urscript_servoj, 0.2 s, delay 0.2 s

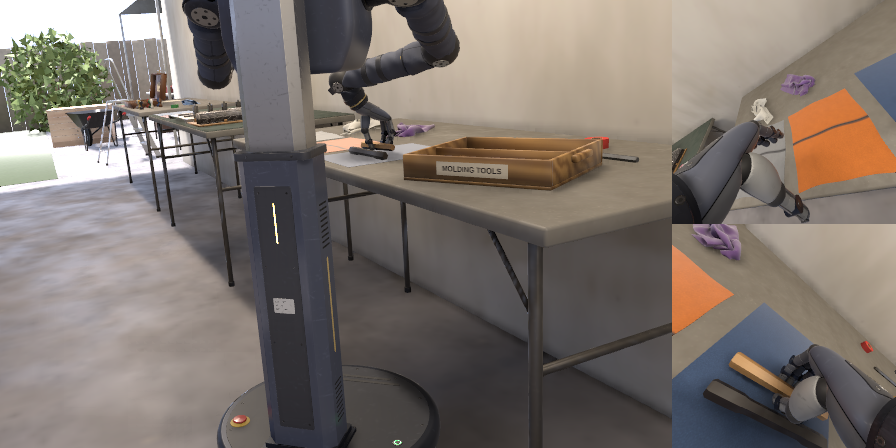R joints 64 5 -95 80 35 -100 124, 529 -5 828, 0 0 -100, 70 -72 0, 16, tips 15 32 124, 21 63 125, 4 63 125, -12 64 122, -27 61 109. L joints 52 28 -5 68 45 -90 -31, 671 350 1022, 0 0 -100, -86 50 0, 96, tips 15 12 123, 21 -106 124, 4 -106 125, -13 -107 122, -28 -104 102. Torso joints 737. Base. Camera -1280 -552 1086, 90 35 -25, 34 -94 -8
servoj([1.1148, 0.0891, -1.6521, 1.3937, 0.6075, -1.7483, 2.1678]) # right
rq_move(213) # right
set_thumb([0.015, 0.032, 0.124]) # right
set_index([0.021, 0.063, 0.125]) # right
set_middle([0.004, 0.063, 0.125]) # right
set_ring([-0.012, 0.064, 0.122]) # right
set_little([-0.027, 0.061, 0.109]) # right
servoj([0.9162, 0.4817, -0.0888, 1.1930, 0.7901, -1.5658, -0.5393]) # left
rq_move(0) # left
set_thumb([0.015, 0.012, 0.123]) # left
set_index([0.021, -0.106, 0.124]) # left
set_middle([0.004, -0.106, 0.125]) # left
set_ring([-0.013, -0.107, 0.122]) # left
set_little([-0.028, -0.104, 0.102]) # left
set_torso([0.737])
set_base([0.000, 0.000, 0.0000])

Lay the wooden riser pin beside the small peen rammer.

servoj([1.1043, 0.0874, -1.6566, 1.3744, 0.5977, -1.7305, 2.1644]) # right
rq_move(252) # right
set_thumb([0.016, 0.043, 0.121]) # right
set_index([0.021, 0.056, 0.123]) # right
set_middle([0.004, 0.061, 0.124]) # right
set_ring([-0.012, 0.063, 0.122]) # right
servoj([0.9158, 0.4818, -0.0887, 1.1938, 0.7902, -1.5661, -0.5390]) # left
set_base([0.000, 0.000, 0.0006])
